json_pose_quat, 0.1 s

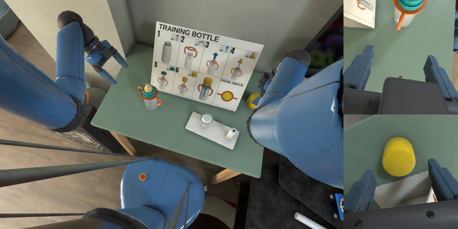R 530 -308 82, 2 11 -99, -99 17 0, 81. L 380 266 170, -5 -54 -84, -100 8 0, 80. Base. Camera 11 -91 764, 40 15 -90, 33 -94 0
{"right": {"position": [0.530, -0.308, 0.082], "rotation": [0.042, -0.644, 0.763, 0.035], "gripper": 0.081}, "left": {"position": [0.380, 0.266, 0.170], "rotation": [0.209, 0.649, -0.706, 0.191], "gripper": 0.080}, "base": [0.000, 0.000, 0.000]}

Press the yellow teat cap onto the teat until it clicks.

{"right": {"position": [0.530, -0.308, 0.076], "gripper": 0.077}}
